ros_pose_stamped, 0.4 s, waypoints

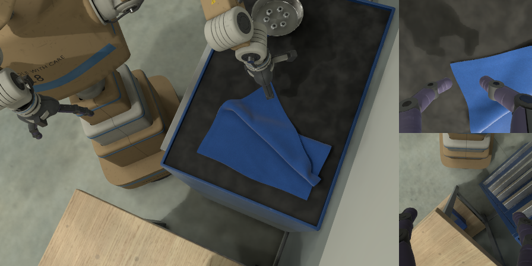R 284 5 1121, 0 0 -100, 0 100 0, 126, tips 0 -74 146, 0 74 147. L 369 539 1032, 4 17 -98, 98 -19 1, 37, tips 0 27 146, 0 -26 146. Camera 715 351 1947, -30 -3 -95, 37 92 -15
right_pose: {position: {x: 0.2836, y: 0.0047, z: 1.1205}, orientation: {x: 0.000, y: -1.000, z: 0.001, w: 0.001}}
right_gripper: {position: 0.1261}
right_thumb: {thumb_x: 0.0000, thumb_y: -0.0744, thumb_z: 0.1461}
right_index: {index_x: 0.0000, index_y: 0.0736, index_z: 0.1467}
left_pose: {position: {x: 0.3690, y: 0.5394, z: 1.0323}, orientation: {x: -0.769, y: -0.633, z: -0.070, w: 0.052}}
left_gripper: {position: 0.0366}
left_thumb: {thumb_x: 0.0000, thumb_y: 0.0273, thumb_z: 0.1462}
left_index: {index_x: 0.0000, index_y: -0.0260, index_z: 0.1462}

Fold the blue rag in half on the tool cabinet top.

right_pose: {position: {x: 0.2839, y: 0.0047, z: 1.1204}, orientation: {x: 0.000, y: -1.000, z: 0.001, w: 0.001}}
left_pose: {position: {x: 0.3708, y: 0.5415, z: 0.9801}, orientation: {x: -0.743, y: -0.664, z: -0.065, w: 0.057}}
left_gripper: {position: 0.0369}
left_thumb: {thumb_x: 0.0000, thumb_y: 0.0272, thumb_z: 0.1454}
left_index: {index_x: 0.0000, index_y: -0.0270, index_z: 0.1464}
